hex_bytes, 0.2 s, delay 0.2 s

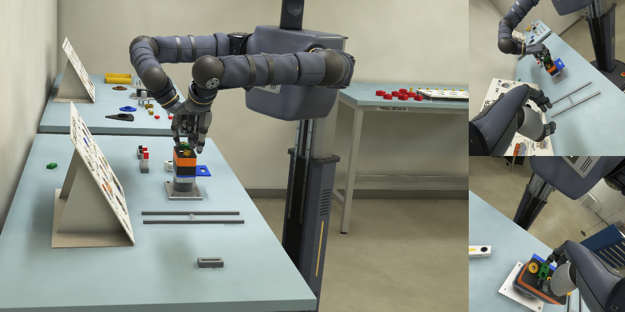R -106 494 1896, 0 100 2, 98 0 20, 17, tips 15 25 124, 15 69 126, 6 45 63, -10 43 56, -22 41 51. L -59 403 1537, 0 100 0, 30 0 -96, 26, tips 14 -26 124, 24 -67 125, 6 -67 125, -10 -40 66, -22 -39 60. Base. Camera 1490, 2 27 96, 100 -8 0

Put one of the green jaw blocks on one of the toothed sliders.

7F980A80D800800800FA5800800800800800800800800800800800800800800800800800800800800800B9E800800800800800800800800800800800800800800800800800800
